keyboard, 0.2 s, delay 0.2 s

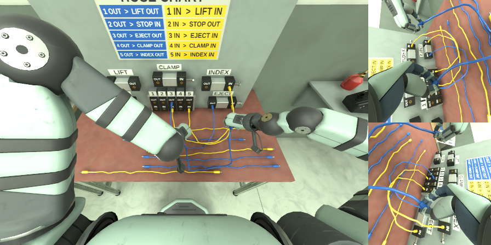R 207 484 329, 22 89 41, -89 1 46, 8, tips 11 26 105, 20 47 105, 8 47 104, -8 36 47. L -22 479 272, -33 88 35, -73 0 -68, 7, tips 13 -27 105, 20 -47 105, 8 -46 105, -9 -36 46. Base. Head 0 54. Camera 1546, 0 81 58, 100 0 0

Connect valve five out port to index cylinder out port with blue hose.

R> x8 L> x7 B 31 0 0.0
